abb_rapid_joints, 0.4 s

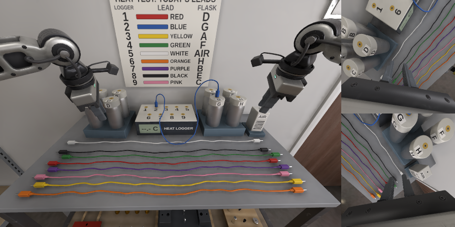R joints 112 61 -93 95 -86 91 -33, 495 -331 993, 28 1 -96, 88 -40 25, 22. L joints 110 47 -95 99 -87 86 -20, 503 207 975, 29 -3 -96, -91 -32 -27, 24. Torso joints 302. Base. Head -3 31. Camera 129 -4 1198, 85 -4 -52, -4 -100 0
T_ROB_R: MoveAbsJ [112.1,61.4,-93.4,94.6,-86.4,91.4,-33.4], vmax, fine, tool0;
T_ROB_R: g_MoveTo 21.9;
T_ROB_L: MoveAbsJ [110.3,47.4,-94.6,99.2,-87.0,86.0,-19.9], vmax, fine, tool0;
T_ROB_L: g_MoveTo 23.9;
Set_torso [301.8];
Set_base [0.0,0.0,0.0];
Set_head [-2.5,31.5];

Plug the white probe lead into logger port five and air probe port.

T_ROB_R: MoveAbsJ [109.6,58.6,-98.1,93.4,-94.6,94.8,-43.6], vmax, fine, tool0;
T_ROB_L: MoveAbsJ [111.0,52.2,-98.5,99.9,-92.3,94.1,-36.2], vmax, fine, tool0;
Set_base [-0.1,0.0,0.0];
Set_head [-2.4,31.6];
